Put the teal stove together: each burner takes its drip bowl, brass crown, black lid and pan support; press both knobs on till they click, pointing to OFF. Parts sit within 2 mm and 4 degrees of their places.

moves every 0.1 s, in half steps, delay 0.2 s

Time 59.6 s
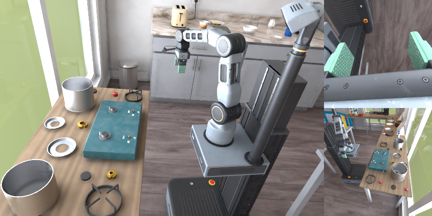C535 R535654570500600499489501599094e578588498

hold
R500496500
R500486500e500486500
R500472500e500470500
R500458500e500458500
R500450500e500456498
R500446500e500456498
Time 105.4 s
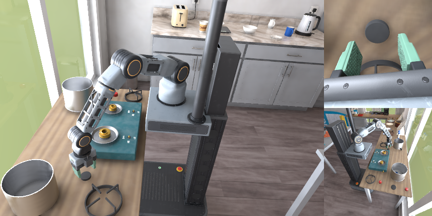C535 R428715425500600499569501573062e469602465

R500530502
R500524502
R500520500
R500512500
hold
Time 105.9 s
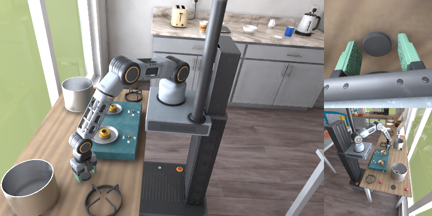C535 R427723426500600500569500573062e467609464

hold
R500500500500500500472
R500500500
hold
hold
hold
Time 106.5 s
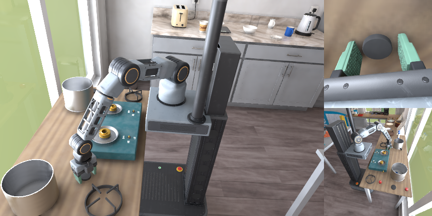C535 R427724426500600500569501573059e467610464

hold
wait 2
R500482500
R502460502
R502432513
R506418530
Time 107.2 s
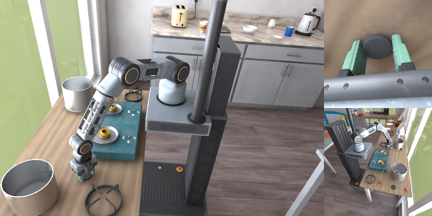C535 R427724426500600500569500573045e467609464

R508414554
R511422578
R512440594
R514458605500498500500
R513472611
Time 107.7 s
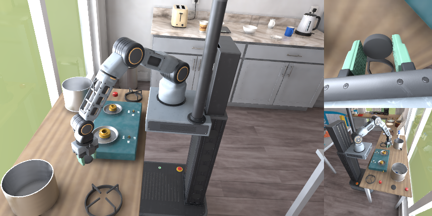C535 R429704436499600499569501573045e471590472

R513478613
R515484613
R517486613
R518486614502498500500
R517484613
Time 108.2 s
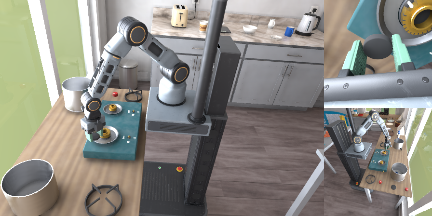C535 R432696464499600499568502573045e473576488

R517484613
R516484615
R514486617500498498500
R512488616
R512490616
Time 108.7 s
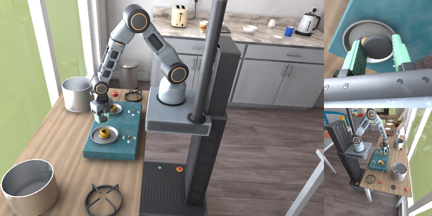C535 R437692493499600499567502574045e476568504

R513492613
R513494609502498500500
R513500602
R511510580
R508518553
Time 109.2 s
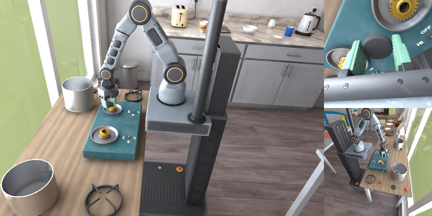C535 R440690522500600498566502575045e478564520

R503514525
hold
R500500502
hold
R500502500
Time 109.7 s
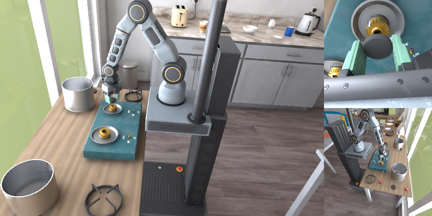C535 R441693534500600499566501575045e477566526

R500512500
R500524500
R500534500
R500538500502500500500
R500532498
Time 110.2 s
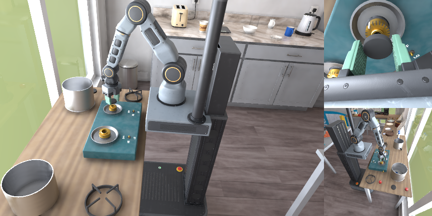C535 R441695534500600499566501575045e475568527

R500524498
R500512500
R500504500
hold
hold
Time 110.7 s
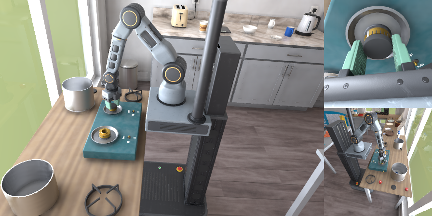C535 R441702534500600500566500575045e469572527

hold
R500500500500500500514
R500500500500500500513
hold
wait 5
R500478502
